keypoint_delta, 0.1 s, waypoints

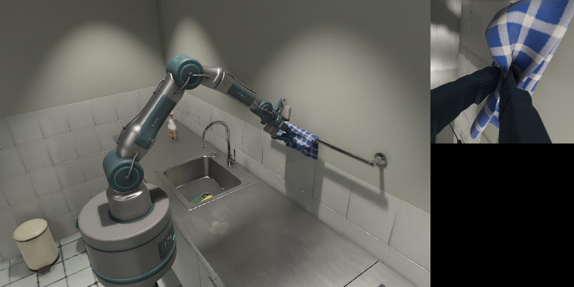R 313 619 1259, 60 73 32, 64 -68 35, 5. Camera 1993, -3 45 89, 100 6 0

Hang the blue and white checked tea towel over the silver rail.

R508465507505496503498503499
